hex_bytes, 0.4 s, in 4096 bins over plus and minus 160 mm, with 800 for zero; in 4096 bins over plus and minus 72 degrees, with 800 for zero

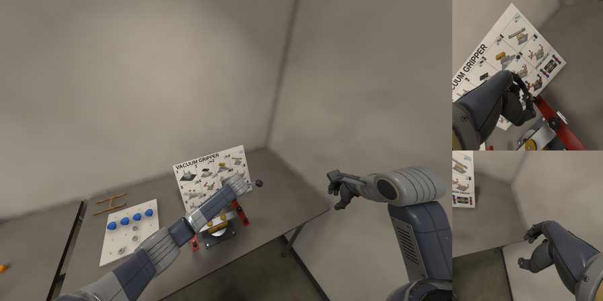R 365 436 298, 0 100 0, 33 0 94, 44, tips 15 18 124, 24 76 125, 6 76 125, -10 40 66, -22 39 59. L 35 645 469, 0 100 0, 15 0 -99, 9, tips 18 -30 107, 18 -63 108, 6 -45 63, -10 -44 56, -22 -42 51. Base. Camera 802, 0 61 79, 100 0 0

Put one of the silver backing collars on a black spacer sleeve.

8008008008008008008A280080080080080080080080080080080080080080080080080581A800800800FFF800800800800800800800800800800800800800800800800800800
